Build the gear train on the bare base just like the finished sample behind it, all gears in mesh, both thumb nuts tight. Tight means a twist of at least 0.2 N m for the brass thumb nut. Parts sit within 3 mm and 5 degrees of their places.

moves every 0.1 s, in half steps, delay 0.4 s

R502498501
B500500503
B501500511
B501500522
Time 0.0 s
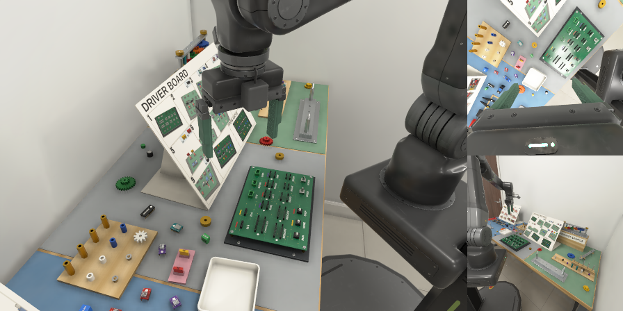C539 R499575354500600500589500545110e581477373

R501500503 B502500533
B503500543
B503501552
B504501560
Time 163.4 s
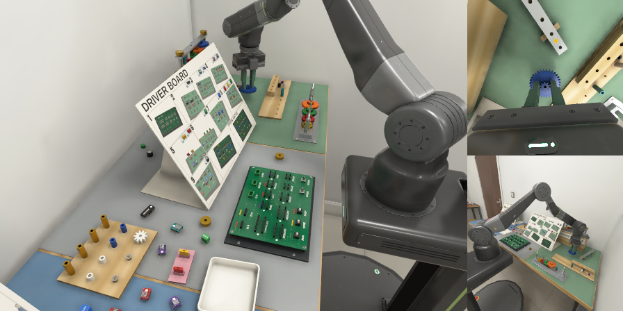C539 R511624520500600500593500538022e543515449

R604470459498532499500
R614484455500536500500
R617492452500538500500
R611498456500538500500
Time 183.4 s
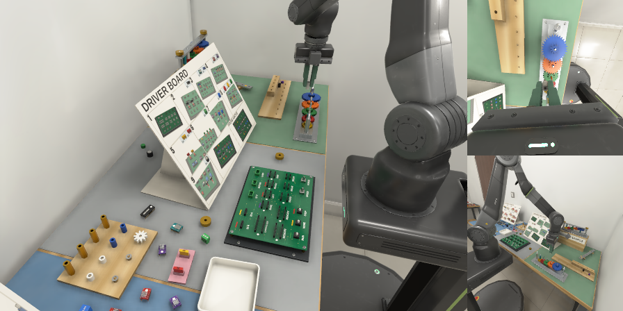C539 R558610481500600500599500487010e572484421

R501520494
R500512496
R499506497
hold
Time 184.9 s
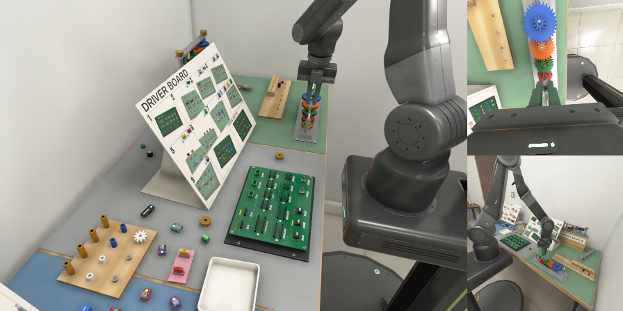C539 R560620472500600500597500474010e570484421

R501510498
R500510500
R498510499
R501510498
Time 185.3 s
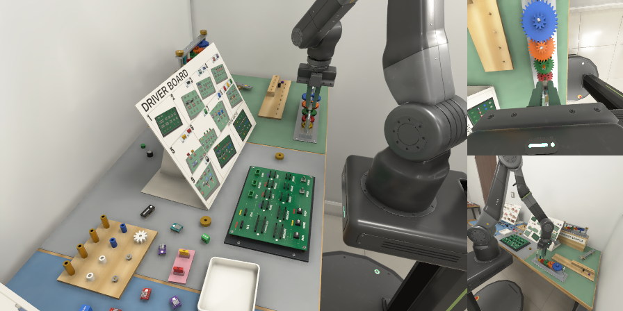C539 R560622472500600500597500474010e569485422

R502512496
R501512498
R498510499
R499508497
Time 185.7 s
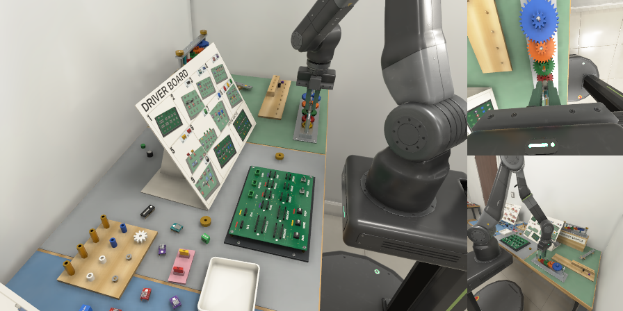C539 R560625472500600500597500474010e568487425

R501510498
R501508498
hold
R501500498
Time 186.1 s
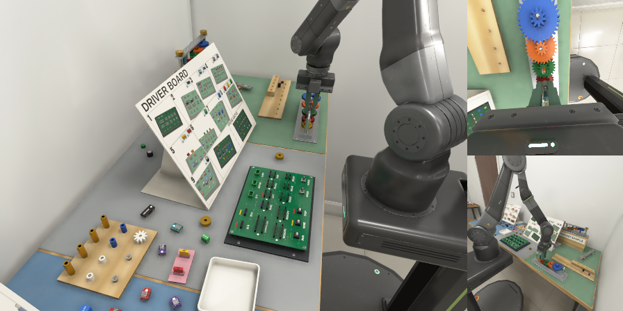C539 R560627472500600500597500474010e567488426

hold
hold
hold
hold
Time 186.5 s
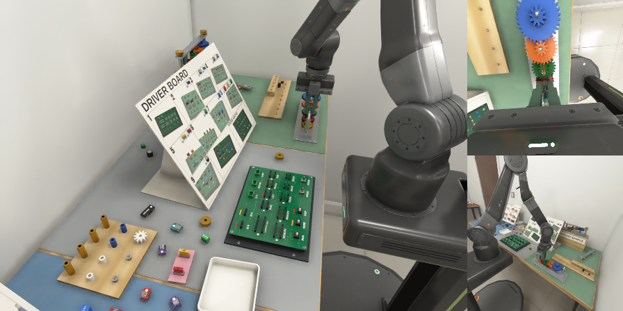C539 R560628472500600500597500474010e566489427

hold
R499500497500500500511
hold
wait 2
R501494498
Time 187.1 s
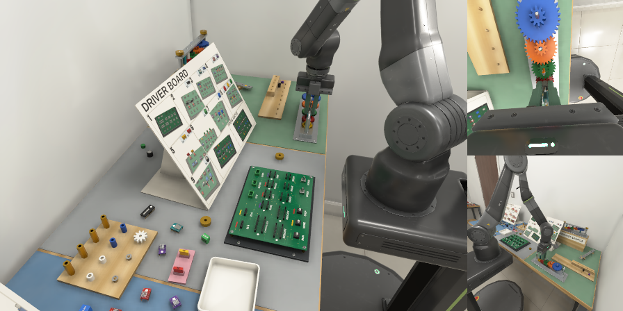C539 R560628472500600500597500474010e566488427

R500478500
R500462504
R498446517500496500500
R494440536500488500500
